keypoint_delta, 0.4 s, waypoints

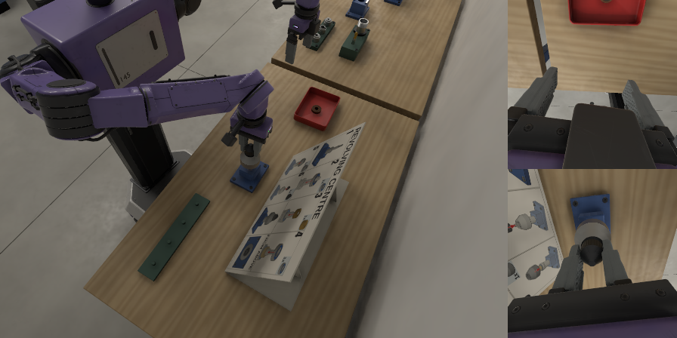R 11 667 473, 1 100 0, -91 1 42, 29. L 161 612 818, 0 100 0, -60 0 -80, 94. Base. Camera 809, 2 85 52, 100 -3 0

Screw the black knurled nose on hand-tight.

R499502498456501500541500499 L499499499501500500501500500 B500500500
